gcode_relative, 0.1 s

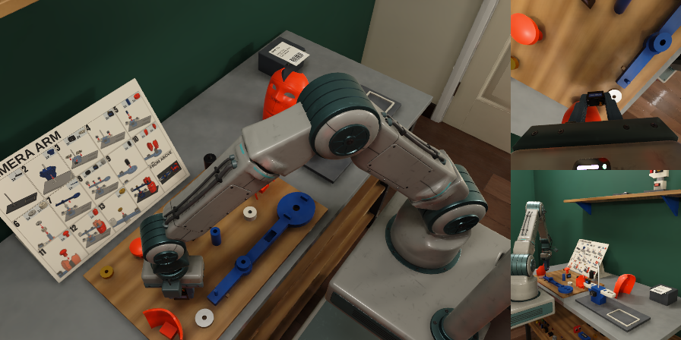R 399 429 86, 0 0 -100, -77 -63 0, 31. Base. Camera 50 613 946, 39 -49 -78, -78 -63 0

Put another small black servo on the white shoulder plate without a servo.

G91 G1 X-0.5 Y-18.6 Z3.6 A-0.1 B0.0 C1.5 S0.5
